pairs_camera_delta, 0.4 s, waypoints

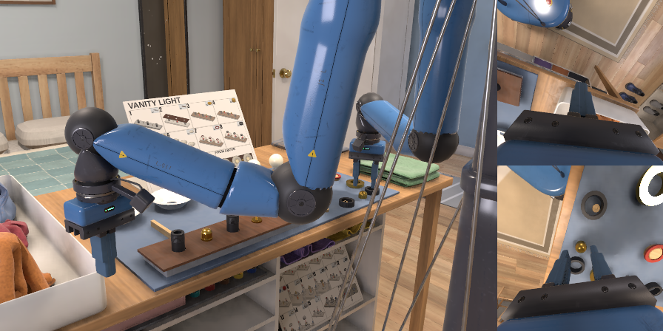R 337 48 1365, 0 95 31, -94 -11 33, 39. L -231 164 761, 0 95 30, -61 24 -75, 0. Base. Camera 1319, 0 -95 -31

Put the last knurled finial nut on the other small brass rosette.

R: position x=-2 y=+33 z=+11 | L: position x=+0 y=+0 z=+0 | base forward=+0 left=+0 turn_left=+0.0
